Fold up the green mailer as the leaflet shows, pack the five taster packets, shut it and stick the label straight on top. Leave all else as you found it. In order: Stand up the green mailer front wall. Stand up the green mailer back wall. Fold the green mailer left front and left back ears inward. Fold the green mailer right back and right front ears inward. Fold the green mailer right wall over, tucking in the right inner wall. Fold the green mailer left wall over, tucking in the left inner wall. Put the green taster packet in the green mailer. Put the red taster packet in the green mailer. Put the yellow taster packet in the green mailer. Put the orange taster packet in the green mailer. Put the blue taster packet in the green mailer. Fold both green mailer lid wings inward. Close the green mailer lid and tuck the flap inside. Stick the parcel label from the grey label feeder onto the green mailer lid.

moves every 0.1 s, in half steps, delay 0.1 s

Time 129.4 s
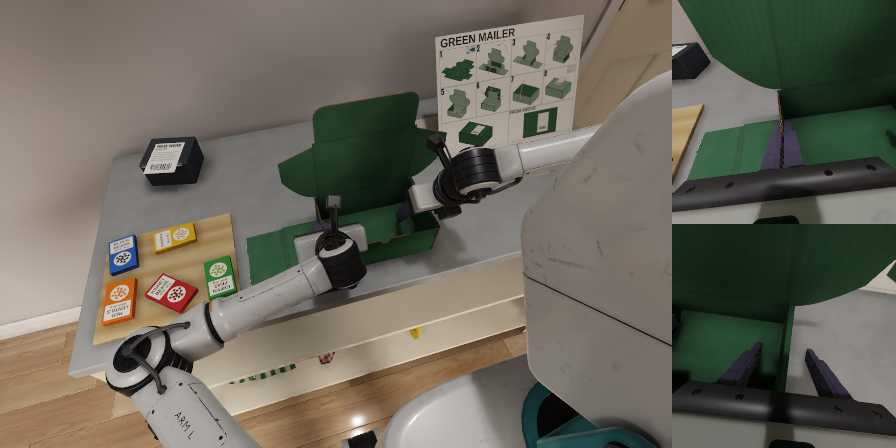C551 R542650375489589544597500525080e621567337 L486653369480562576597500525002e433620283

R501480509508468480500
R500472510512452469500
R501472512513448466500
R500474510513450466500e487480489
R496476505513450466500e485478489
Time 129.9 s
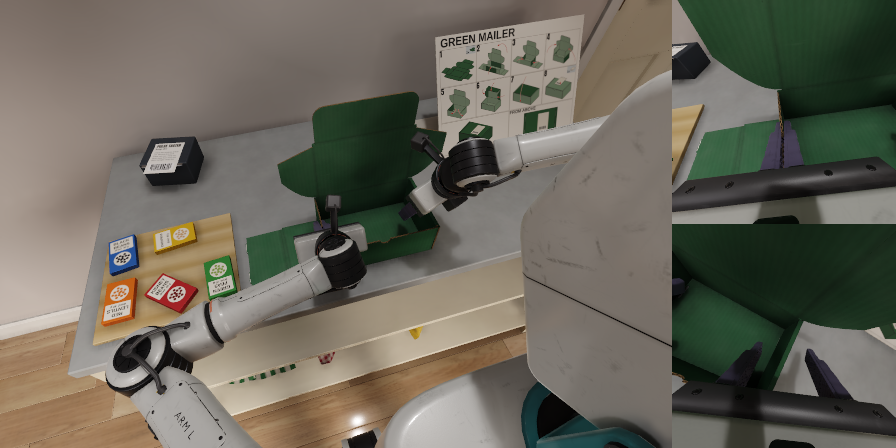C551 R543643378493587549575472559080e619563335 L485653369480562576597500525002e433620283

R493480500513450463500
R493484500513450463500
R492490499511450465500
R492496496509450464500
R492504496509450464500
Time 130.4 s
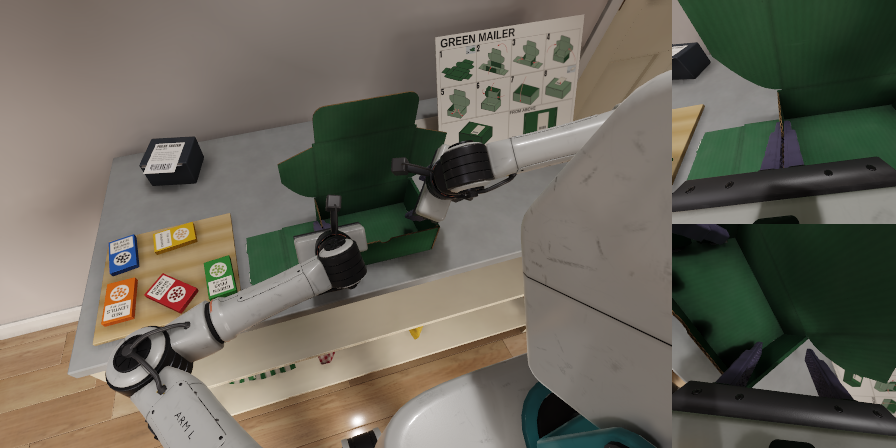C551 R541639377497583556526446580080e614559334 L485653369480562576597500525002e433620283

R492510496507450465500
R502510499503462473500e496494495
R515502504501482487500
R530498508
R537494510
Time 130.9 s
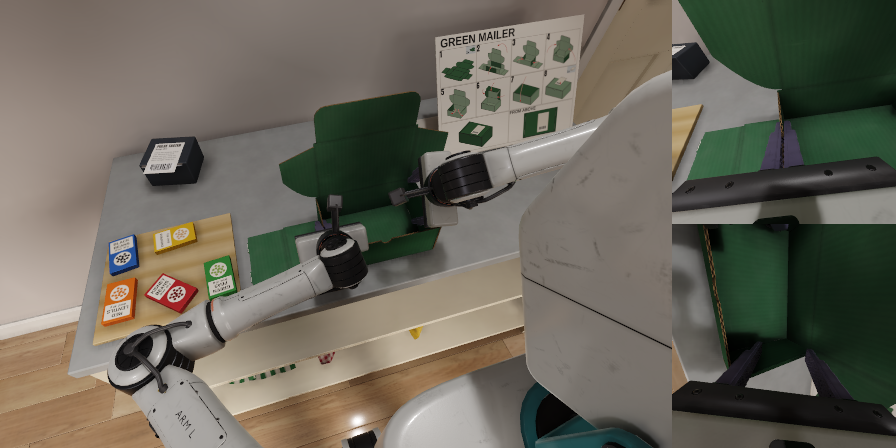C551 R541640376494581558493442581080e615559333 L487653369481562576597500525002e434620284

R534496510501502494500
R527502510
R524510510
R523516508
R520520508
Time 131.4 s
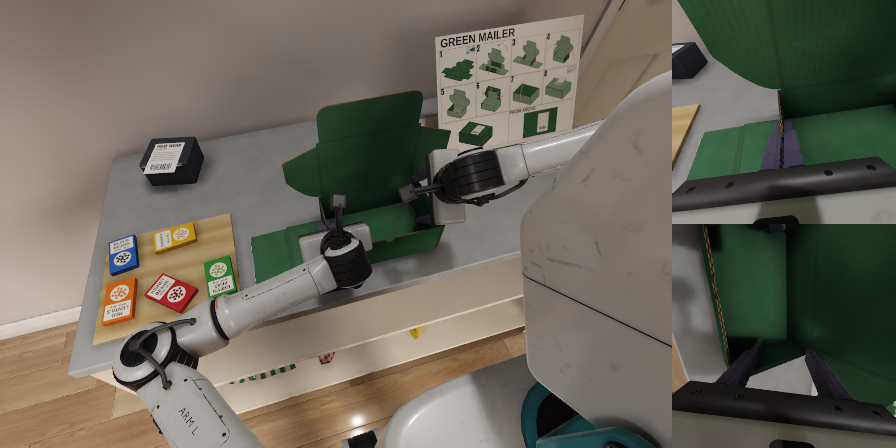C551 R542640377493581558494442581080e617559333 L488653369480562576597500526003e434620285

R517524507
R512530506
R505532504
R498528501
R494530499
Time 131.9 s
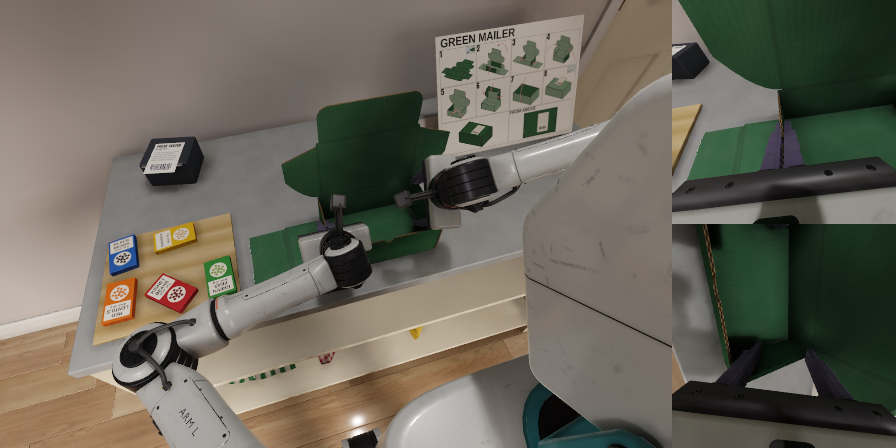C551 R540642377494580560494440580080e614560334 L487653369480562576597500526002e434620284

R493530497
R495532496
R495532496
R498532497
hold
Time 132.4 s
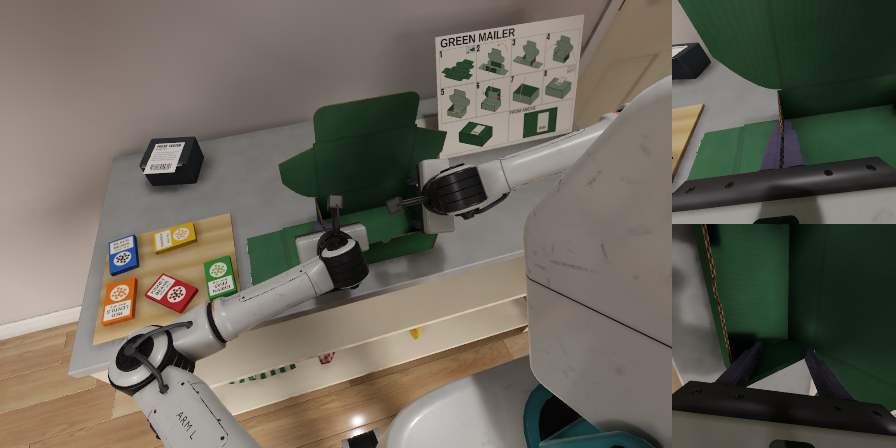C551 R540643377497579562493438578081e610560334 L486653369479562576597500526002e433620284

hold
R496514495490498500504 L494504502500502500540
R494498495488500501500 L494504502500502500540
R495484496490512510500 L496504501502502499540
R498476501491528521500 L496504501500500500540
R506482505489542530500e515496497 L497504500501500502527
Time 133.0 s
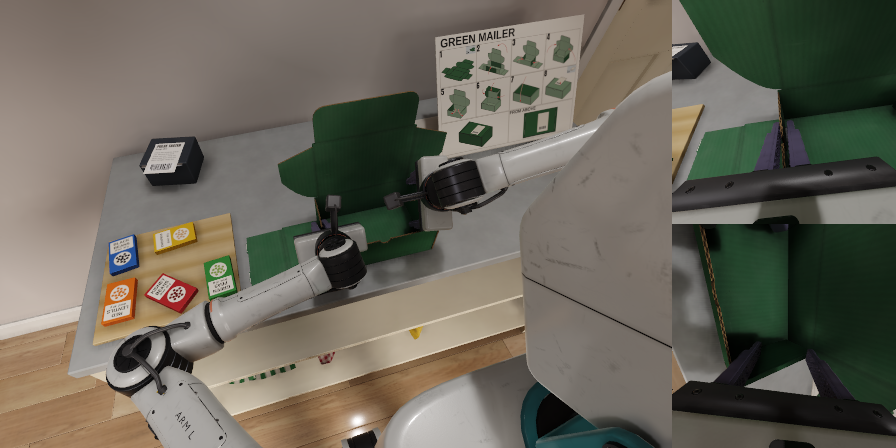C551 R539640376497581559502441581085e612559334 L485653369480562576597499526034e433620283

R513496508491550536500 L499496498
R515508507491554539500 L506470484
R512516503488554538500 L511436470503502500500
R508516501488554538500 L512414462
R506518498487554537500 L506412461500504500500
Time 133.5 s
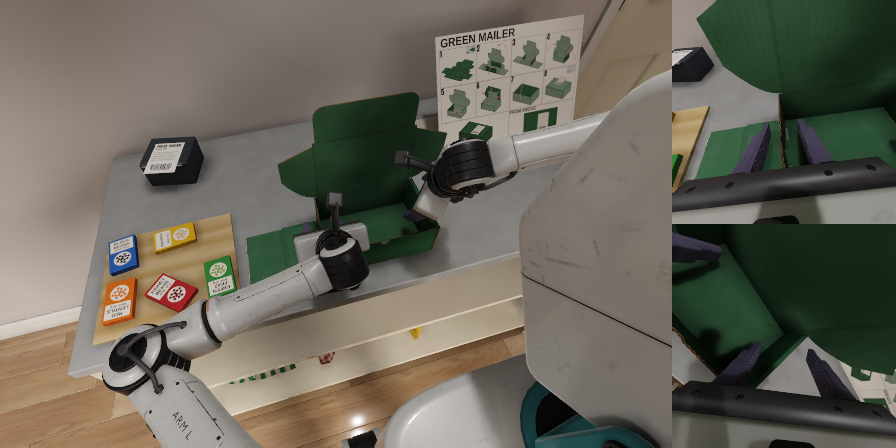C551 R542641378495585552558460571085e617562335 L487644364480561576597500525050e432615284

R504522495487554537500e515512507 L484428465498522501500
R500524493487554537500e514510505 L457450472498540501500
R496524488486554535500e512512506 L438474476499552498500
R499522488486550532500 L430492479499560498500
R500512493492530520500 L430496481500558500500
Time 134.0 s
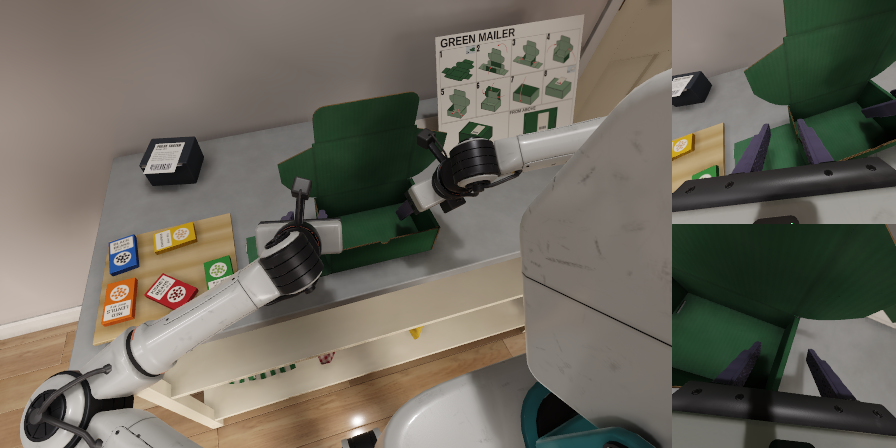C551 R542647376490589545594494533085e621566337 L477630356505563578600500493050e417609254

R499504498497510507500 L434496484502552499500
L438498486502550499500
L438502486501552502500
L441508483500554503500
L442516485498558504500
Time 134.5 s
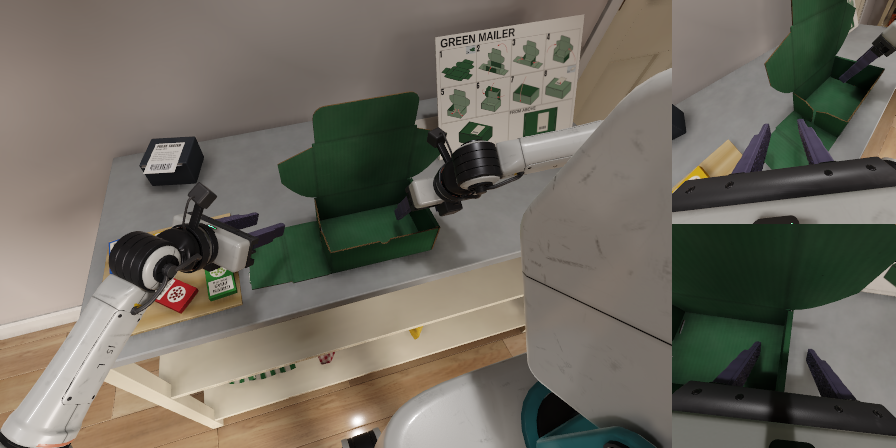C551 R542648375489589544597500525085e621566337 L459630351542562566584500446050e415609237

L442524488496560505500
L442532488496562505500
L446542487495560506500
L464562491496546505500
L483570497498530504500
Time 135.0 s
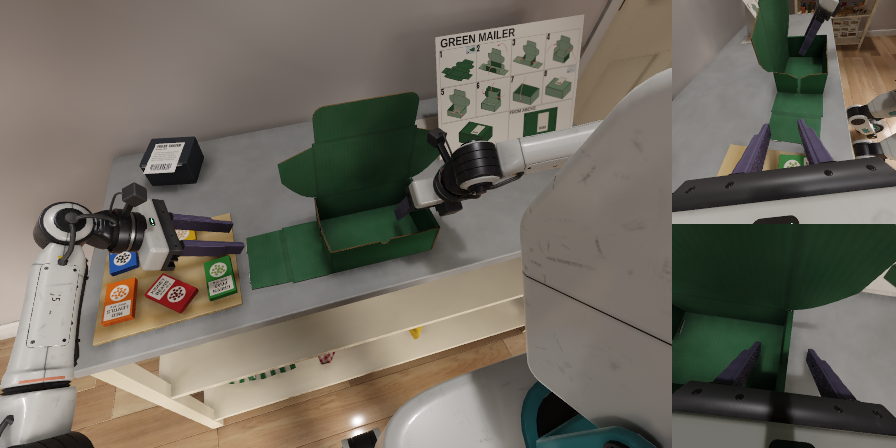C551 R542648375489589544597500525085e621566337 L443638348568565533544500410050e418613257

L493550497498514504500
L497518500
L500504500500500503500
hold
L500500500
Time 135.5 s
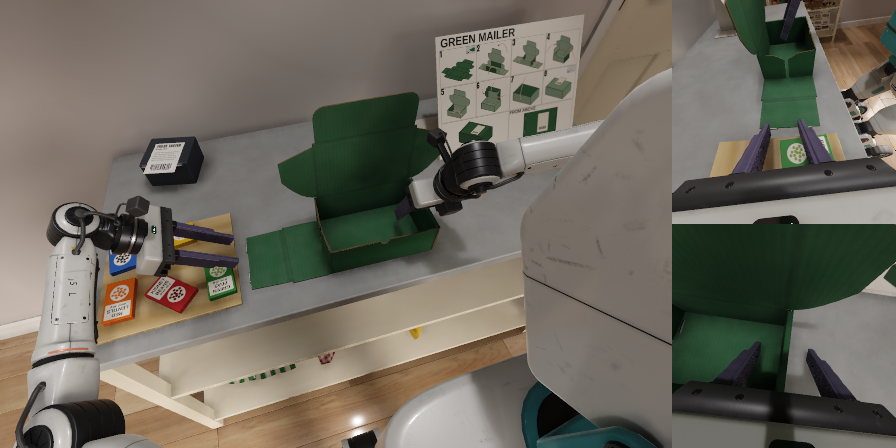C551 R542648375489589544597500525085e621566337 L442646348570567526535500406050e419615260

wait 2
R500500500500500500460
R500500500500500500460
R500500500500500500460
hold
R500500500500500500460
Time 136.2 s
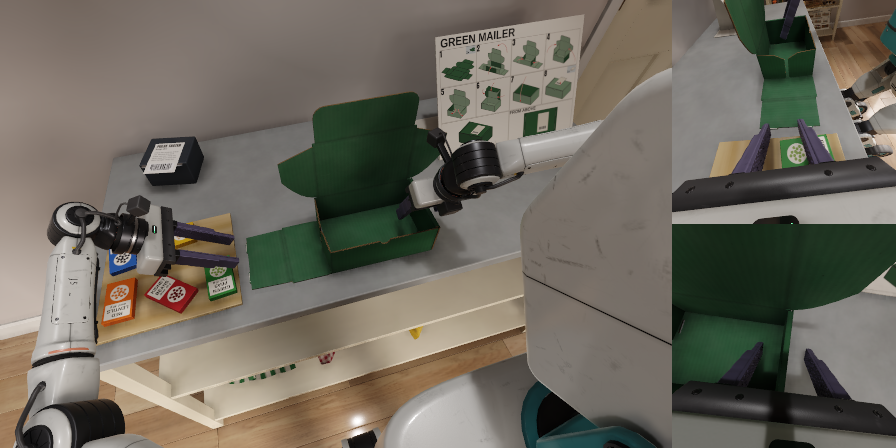C551 R542648375489589544597500525055e621566337 L442646348570567526535500406050e419615260

R500500500500500500460
R500500500500500500460
R500500500500500500460
R500500500500500500460
hold
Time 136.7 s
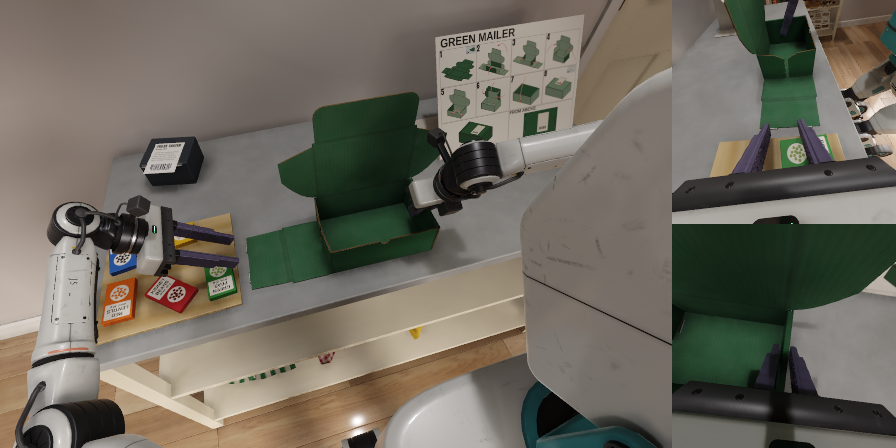C551 R542648375489589544597500525009e621566337 L442646348570567526535500406050e419615260

hold
R502500499500500507500 L503504500
R506500501496500518500 L507508500
R508500501493500525500 L513508501500502500500
R510500503493500527500 L516504501
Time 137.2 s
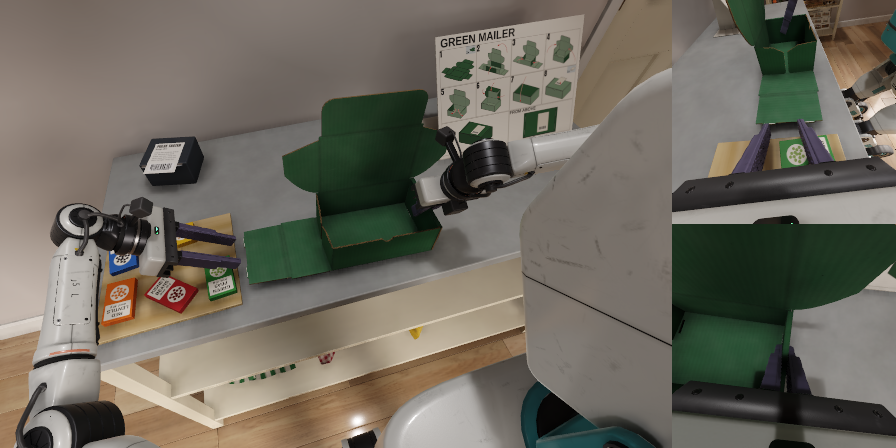C551 R543648375479589541596512525009e629569336 L443647348570567526534500406050e419615260

R507500503495500521500 L526502501499506496500
L538500505503510490500
L547502510505510486500
L551500510506510484500
L543488508496498484500
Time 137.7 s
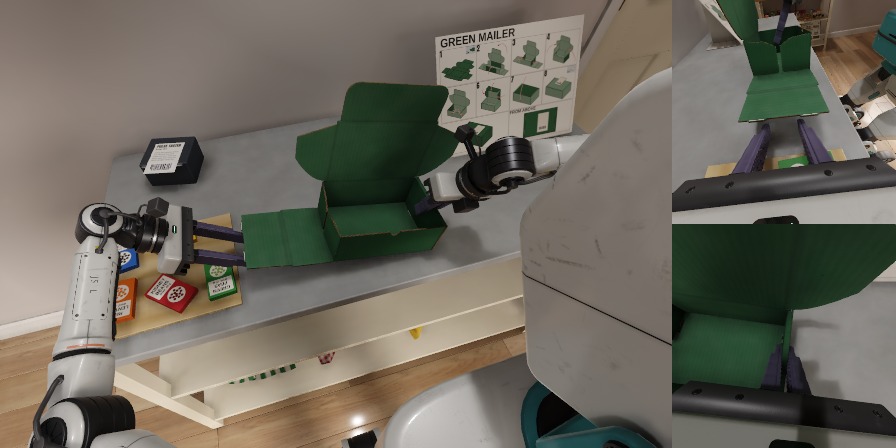C551 R544648376471587539595521524009e636572335 L454648349578559522527500404050e421619263

L533472511478478484500e495492494
R499498498502500496500 L524464510467466485500
R496498498503500488500 L523464511466460487500
R494500499506500484500 L523470511467458492500
R493500497504500482500 L523474511468458493500
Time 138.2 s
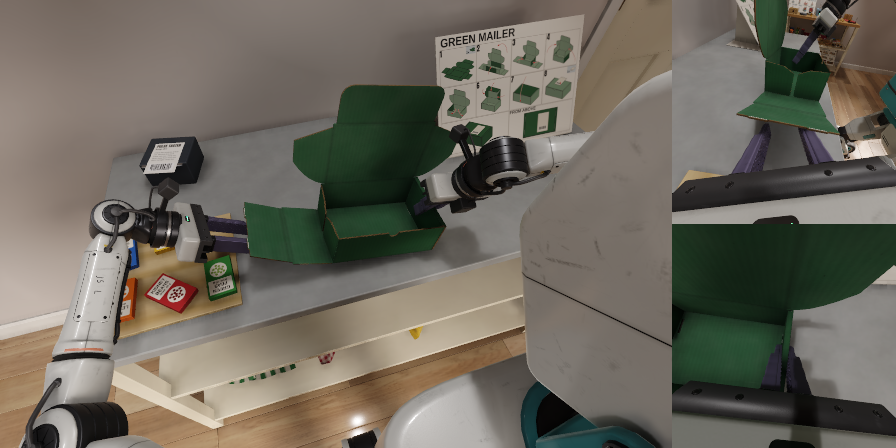C551 R543648376477588541596513524009e631570336 L461640352577557530553471420050e419616259

R493500497504500482500 L527478513468458493500
R493502497506498481500e451476501 L529480513470456492500
R496502498505496486500 L533482511470456492500
L534484510471454491500
R500500500500498497500 L539486514473454490500
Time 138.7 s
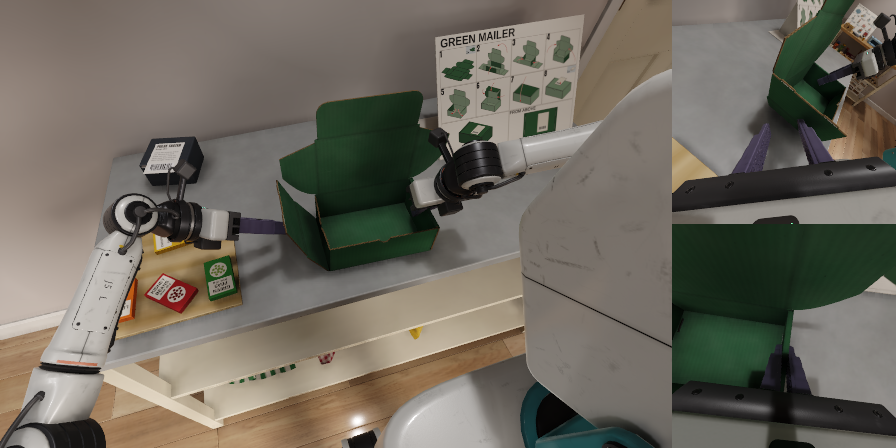C551 R542648375488589544597501524009e622566337 L470634355565563543576449459050e417611254

L542490514475454489500
L548496515476452488500
L551498515479452488500
L553506516483456493500
L556516516486464501500
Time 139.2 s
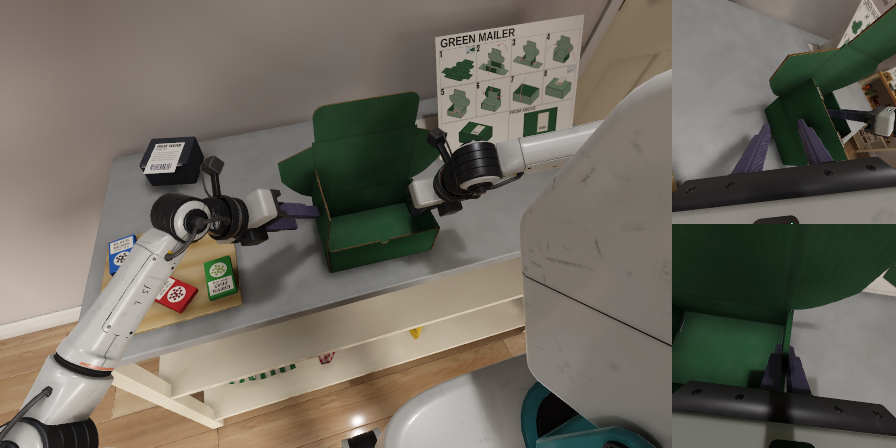C551 R542648375489589544597500524009e621566337 L483634359549568554578438506050e418607257

L553522516488474514500
L545526514488484528500
L531532509488492541500e539462581
L515532504486496549500e546456580
L508534501483498552500e557456582
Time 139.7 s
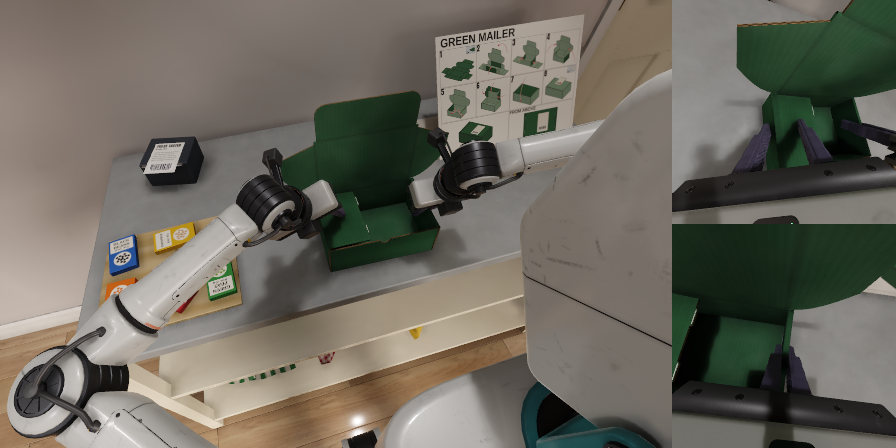C551 R543648375490589544597499524009e621566337 L492639362519583553591465523051e426598276

L506540501483500552500
L499540498487500544500
L490540497491500529500
L488532497493500515500
L490518497
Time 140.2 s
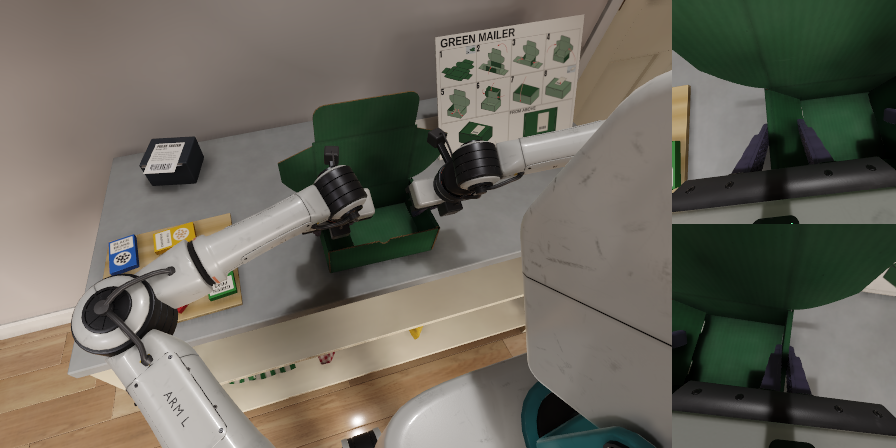C551 R542648375489589544597500525009e621566337 L492647362489589545597499525051e437592289

hold
hold
L497502500498502501460
L488508497498500501460
L481512494500500500460
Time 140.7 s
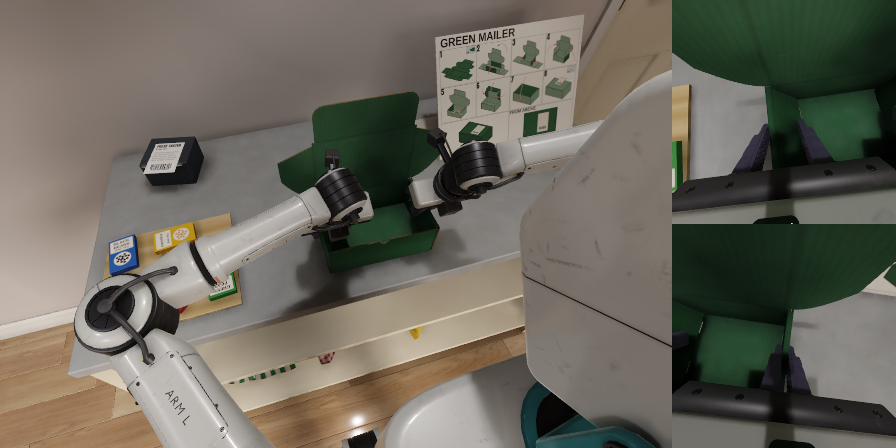C551 R542648375489589544597500525009e621566337 L490649362489589544597500525051e437593289

L485508496
L492502499501500502460
hold
L500504500498500501500
L500504500
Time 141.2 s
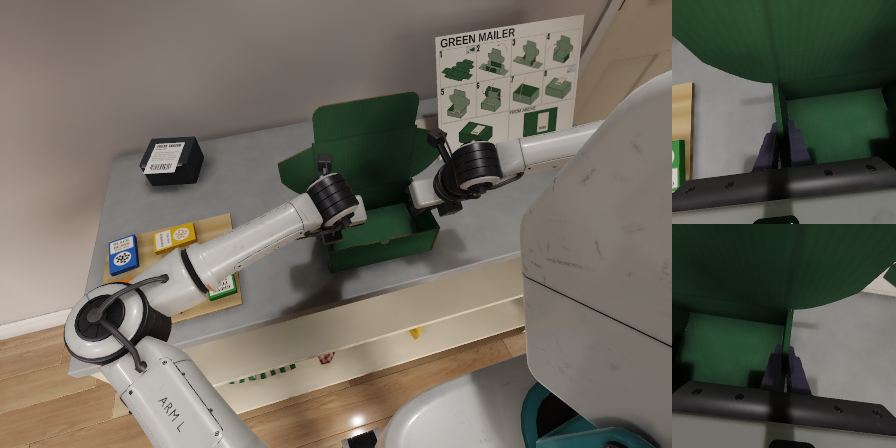C551 R542648375489589544597500525009e621566337 L488649361489589544597499525015e435594287

hold
hold
hold
hold
L504504502500500500540
L504504502500500500540
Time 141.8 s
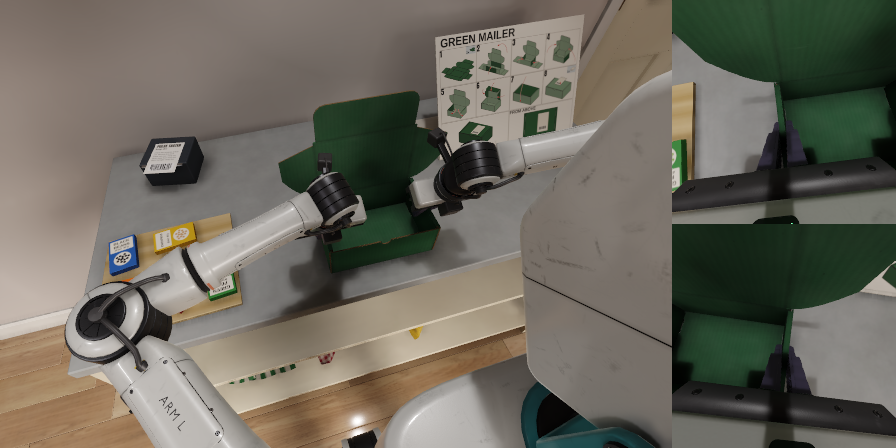C551 R543648375489589544597499525009e621566337 L488649361488589544597500525009e435594287

L504504502500500500540
L504504502500500500540
L503502500500500500540
L500498500502500499540
L500498500502500499531
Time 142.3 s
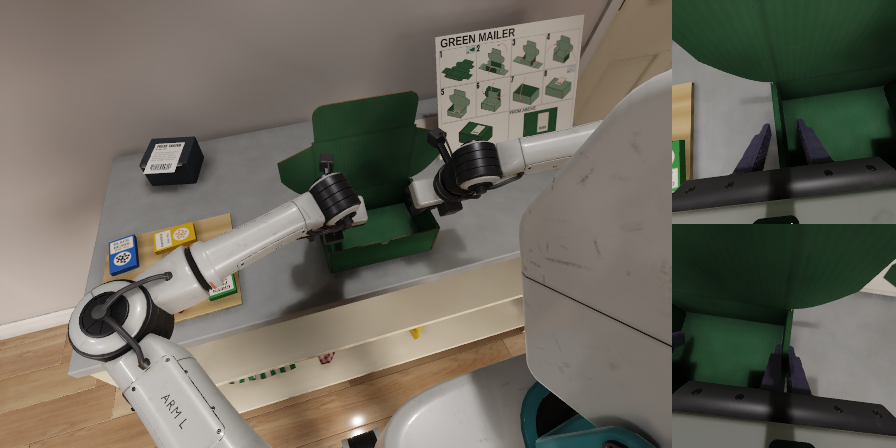C551 R542648375489589544597500525009e621566337 L488650361489589544597500525049e435594288

hold
hold
hold
hold
hold
L498492501499512508500
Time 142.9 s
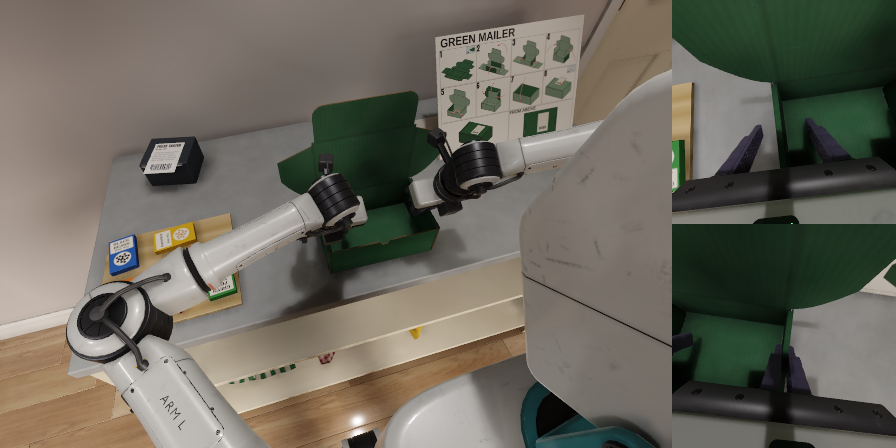C551 R542648375489589544597500525009e621566337 L488650361489589544597500525080e435594287

L495480506496532522500
L493474507496546532500
L493472507496552535500
L496472508494552536500
L500474507494550536500
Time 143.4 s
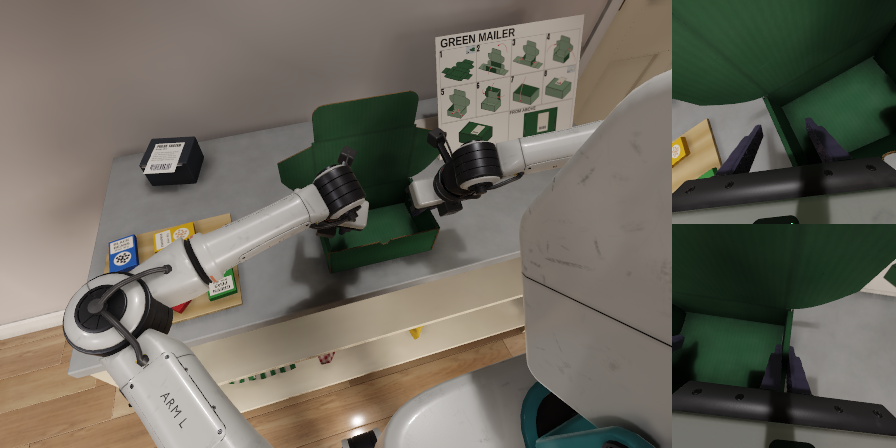C551 R542648375489589544597500525009e621566337 L487643363482587547595528484080e437588288

L504480505494550536500
L507484503493550537500e512472503
L508488501493550537500
L510496500493550537500
L509504499491550536500
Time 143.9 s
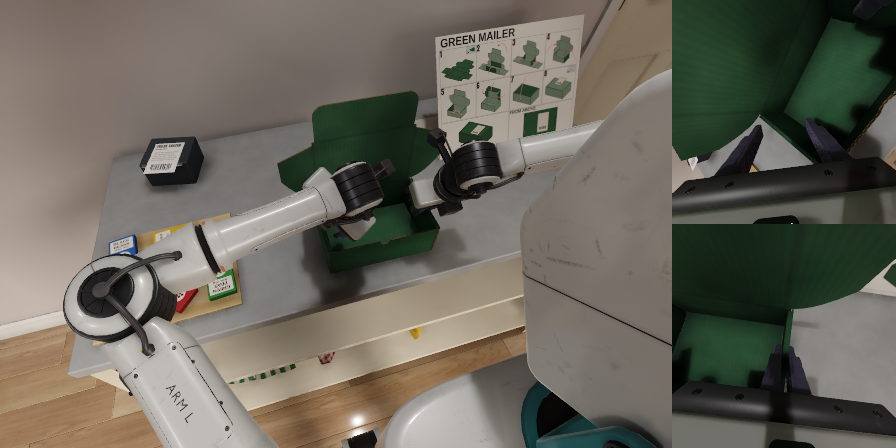C551 R542648375489589544597500525009e621566337 L489639364476582551561554442080e441582290

L509510499487550534500
L499506498489538525500
L485500496495518511500
L475494493500504503500
L470492492
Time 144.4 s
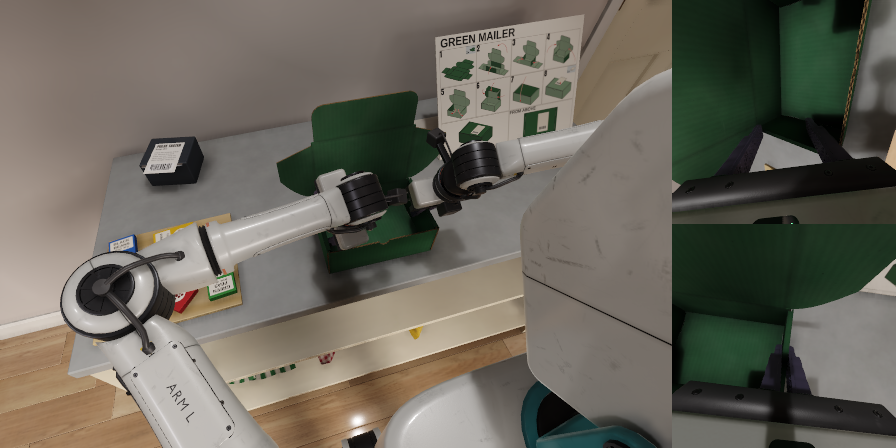C551 R541648375488589544597501525009e621566337 L488640363476581553532558425080e440581289

L471496494
L475502496
L479510495
L480518497
L483522497
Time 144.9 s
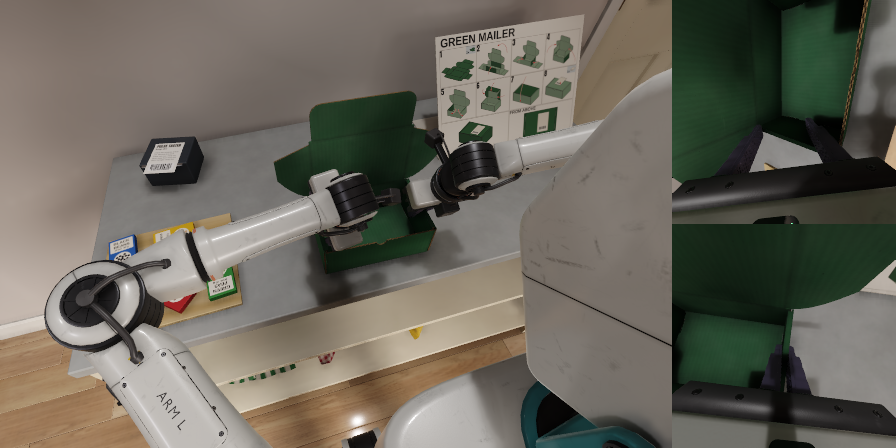C551 R540648374488589544597501525009e620566337 L487640363478581554534558426080e438582287

L483524497
L489528498
L496530501
L501526502
L508528501
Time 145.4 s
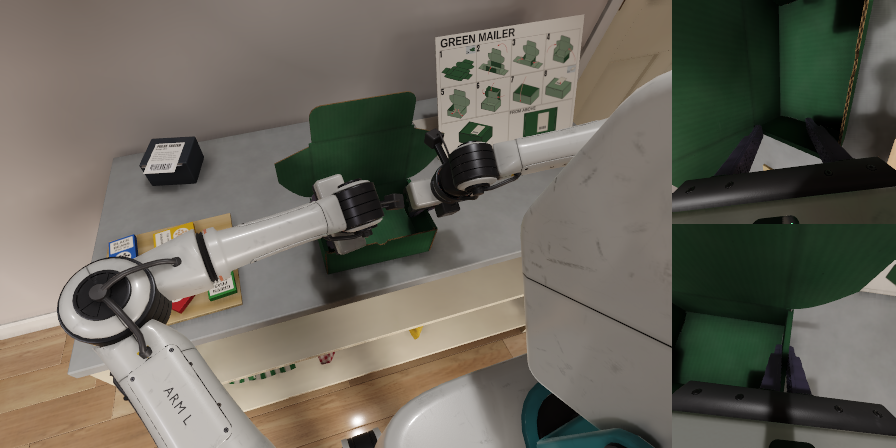C551 R541648375489589544597500524009e620566337 L489642363475580555533560427080e440583289

L508530501
L508530501
L507532500
hold
hold
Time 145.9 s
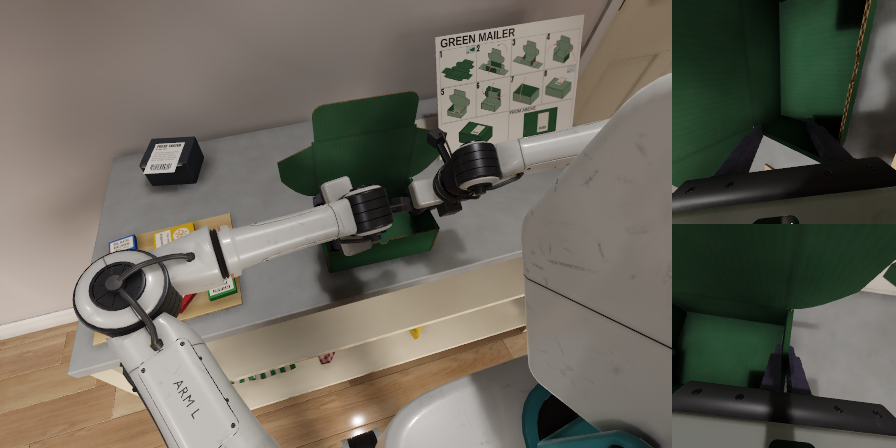C551 R542648375489589544597500524009e621566337 L490643364472578556532562429081e442583291

R500500503500498500531 L508512497489502495504
L510496497
L516482501
R500500500 L515474504e511480502
L510482500
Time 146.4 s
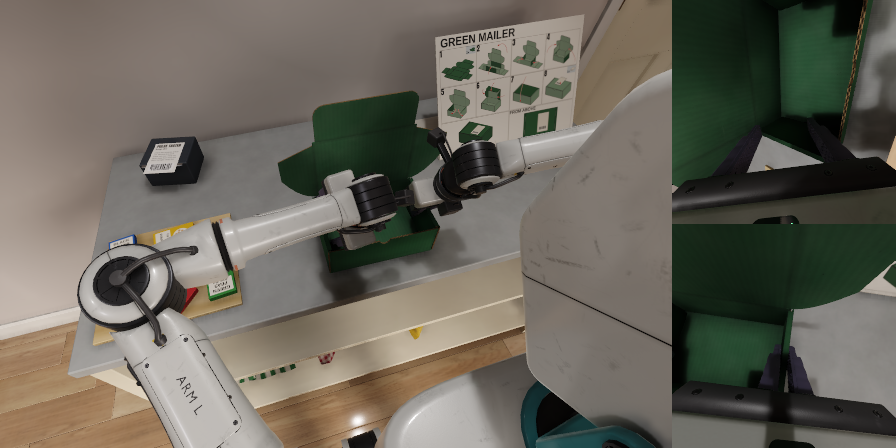C551 R542648375489589544597500525034e621566337 L492639364474581553532559426085e444580292

hold
L500500500
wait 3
R500498500 L500498500
R500488500e498486501 L500488500e499488498
R500472500e498470501 L500472500e497472500
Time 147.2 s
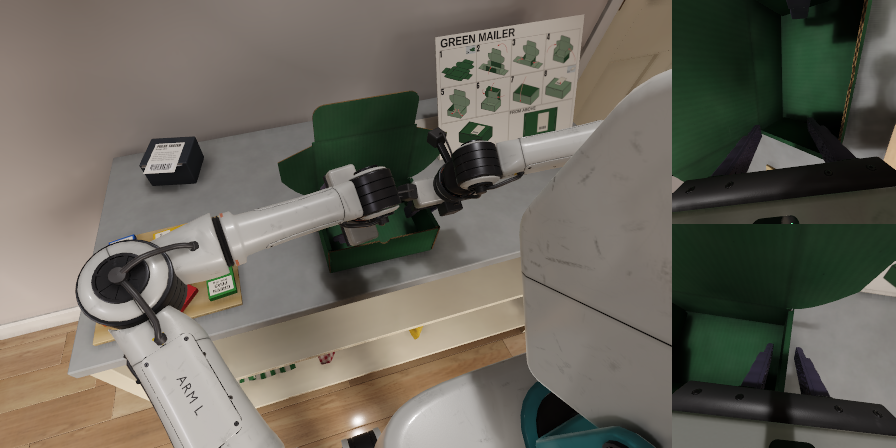C551 R542647375489589544597500525040e621565336 L493638364474581552532558426085e445578292

R499458498e500458500 L500458500e499460498
R499450498e502456499 L500450500e499456498
R500448500e502456499 L500448500e500454497
R501454502e502458499 L500456500e499456498
R501460502e500460500 L500462500e500460500
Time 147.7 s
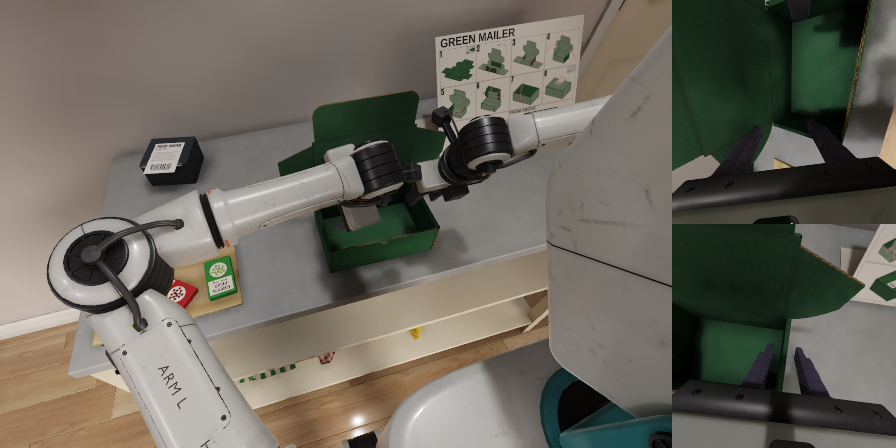C551 R542635375489589544597500525040e622553336 L492626364474581553532558426085e445566292

R500462500e498460501 L500462500e500460500
R500462500e498458501 L500460500e500460500
R500460500e498458501 L500458500e500458500
R500458500e500458500 L500458500e499458498
R500460500e500460500 L500460500e499460498
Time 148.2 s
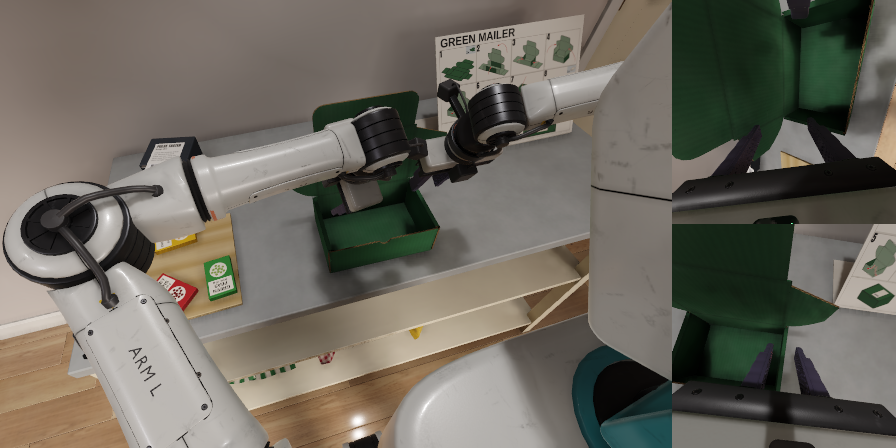C551 R542623375489589544597500525040e621542336 L492614364474581552532558426085e445555292

R500466500e498462501 L500466500e500462500
R500478500e498468504 L500478500e498470501
R500492500 L500492500
hold
R500500500
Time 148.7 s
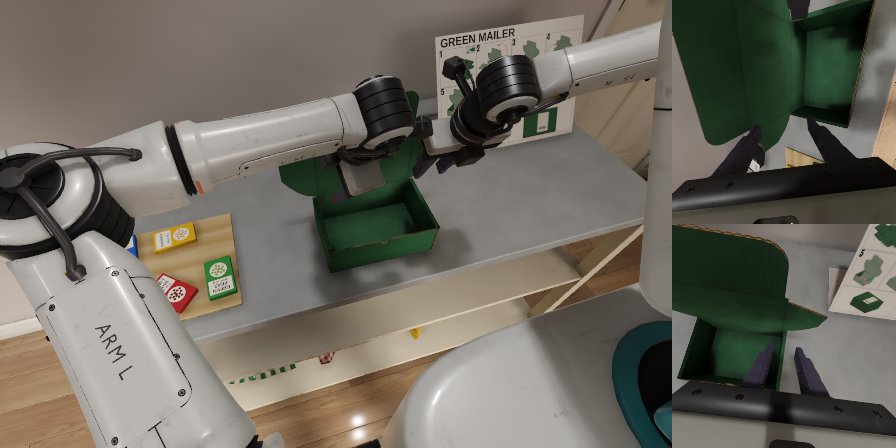C551 R542617375489589544597500525040e621535337 L492608364474581553532558426085e444549292

hold
hold
R517492503500480493526 L456512470500500500487
R535486507497460485500 L412524440500496497500
R539484506497452482500 L395524433502482489500
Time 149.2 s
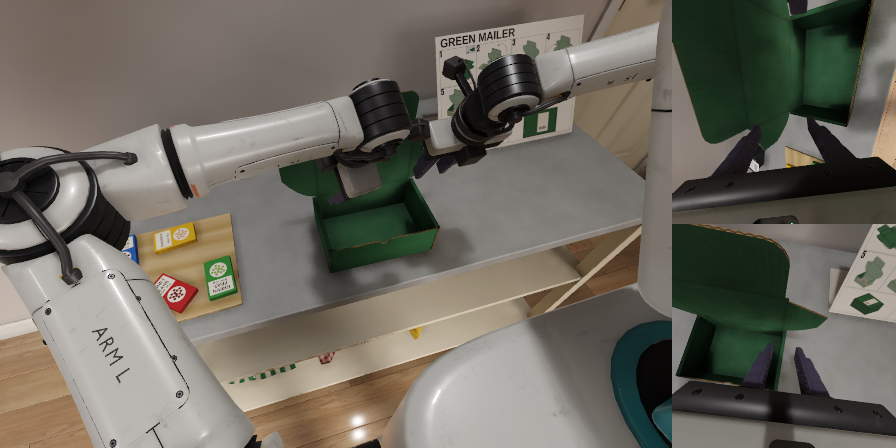C551 R545616376488590542594497535040e626536336 L486610360474581552533558426085e436551284

R542484507497450482500 L398516440503468483500
R543484508497450482500 L409508452504456478500e451514425
R543484508497452482500 L419500462504452475500e463514435
R543484508497452482500 L425498468504450475500e472512444
R543486508496452481500 L428500468504450475500e477514448
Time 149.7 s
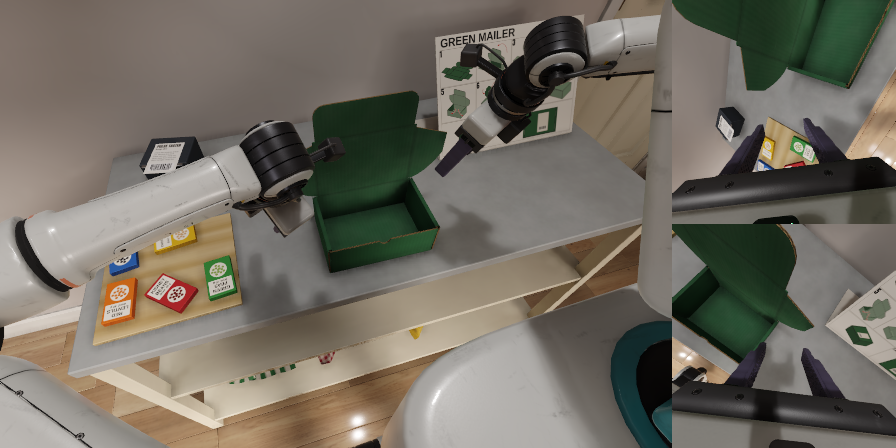C551 R556612378485593533566485573066e639539333 L461613346473584547567551446072e422557264

R543486508496452481500 L429496470504450475500
R545484507497450482500 L429496470504450475500
R545484507497450482500 L431498469504450475500
R545486507497452482500e513500493 L432498470505450476500
R543486508498452480500 L430496471505452476500
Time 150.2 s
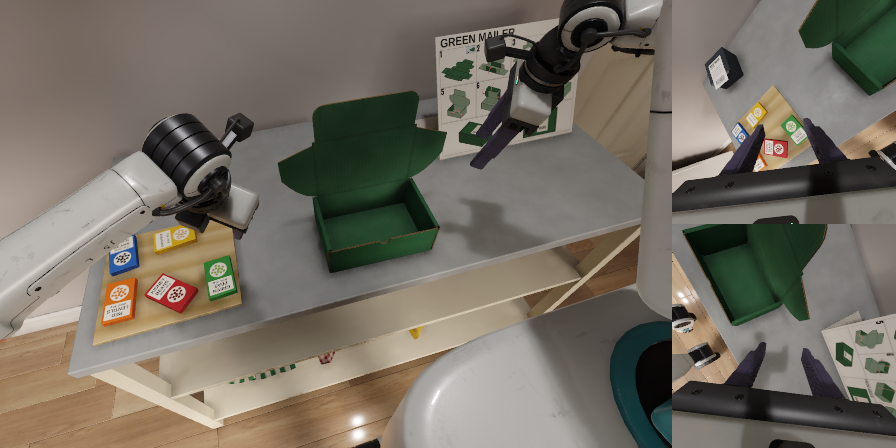C551 R568607380488596523523480595066e645542331 L441612337474589538594532487072e416562249

R543484508498452480500 L432496470504452475500
R543484508497452482500 L432496470504452475500
R542486507496454484500 L432496470505452476500
R528492505497472490500 L433496472505452476500
L440498474504456478500
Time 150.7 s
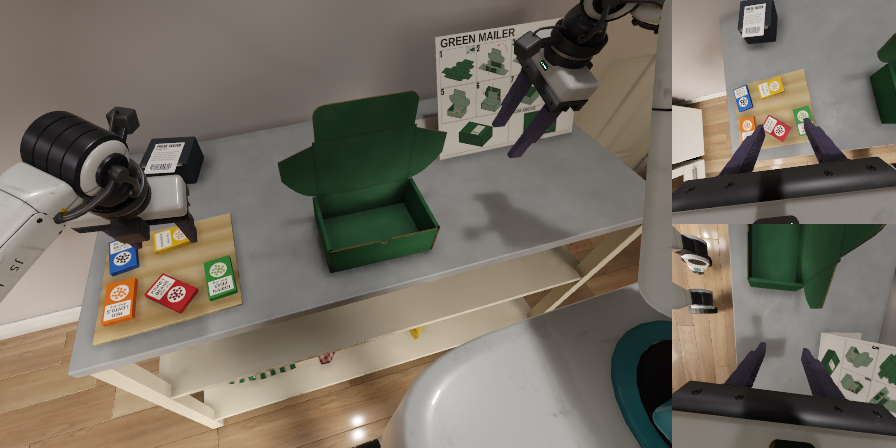C551 R580603382495598516477483596066e647543330 L422611329480593532594509533072e415566237

L461498484502472486500
L486500495502488496500
L497500500
hold
hold
